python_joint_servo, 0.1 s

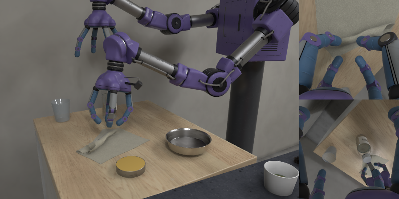R joints 77 -22 38 108 156 21, 737 0 275, 0 0 -100, -36 93 0, 195, tips 0 -110 179, 109 0 179, 0 109 179, -109 0 179. L joints 39 1 76 41 -135 -41, 718 314 64, 16 17 -97, -6 98 16, 52, tips 0 36 179, 36 0 179, 0 -36 179, -35 0 179. Camera 721 1176 401, -17 -94 -29, -99 17 0
right.servo_j([1.336, -0.375, 0.671, 1.877, 2.724, 0.358])
right.gripper.move(0.195)
right.move_thumb(0.000, -0.110, 0.179)
right.move_index(0.109, 0.000, 0.179)
right.move_middle(0.000, 0.109, 0.179)
right.move_ring(-0.109, 0.000, 0.179)
left.servo_j([0.689, 0.020, 1.332, 0.712, -2.348, -0.722])
left.gripper.move(0.052)
left.move_thumb(0.000, 0.036, 0.179)
left.move_index(0.036, 0.000, 0.179)
left.move_middle(0.000, -0.036, 0.179)
left.move_ring(-0.035, 0.000, 0.179)

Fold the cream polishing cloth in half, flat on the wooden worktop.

right.servo_j([1.336, -0.375, 0.671, 1.878, 2.723, 0.358])
left.servo_j([0.710, -0.015, 1.256, 0.628, -2.301, -0.595])
left.move_middle(0.000, -0.035, 0.179)
left.move_ring(-0.036, 0.000, 0.180)
